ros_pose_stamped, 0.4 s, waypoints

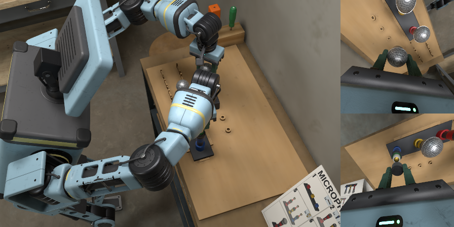R 556 -51 201, 0 -2 -100, -9 100 -2, 30. L 594 146 235, 0 0 -100, -78 62 0, 50. Base. Camera 430 -739 1291, 1 56 -83, 99 -11 -6
right_pose: {position: {x: 0.5556, y: -0.0512, z: 0.2010}, orientation: {x: -0.045, y: 0.999, z: -0.008, w: 0.001}}
right_gripper: {position: 0.0297}
left_pose: {position: {x: 0.5936, y: 0.1464, z: 0.2354}, orientation: {x: -0.436, y: 0.900, z: 0.001, w: 0.002}}
left_gripper: {position: 0.0498}
base: {forward: 0.0000, left: 0.0000, turn_left: 0.000}

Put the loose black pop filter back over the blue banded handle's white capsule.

right_pose: {position: {x: 0.5393, y: -0.0509, z: 0.1912}, orientation: {x: -0.045, y: 0.999, z: -0.007, w: 0.001}}
right_gripper: {position: 0.0004}
left_pose: {position: {x: 0.5935, y: 0.1462, z: 0.2358}, orientation: {x: -0.436, y: 0.900, z: 0.001, w: 0.002}}
left_gripper: {position: 0.0400}
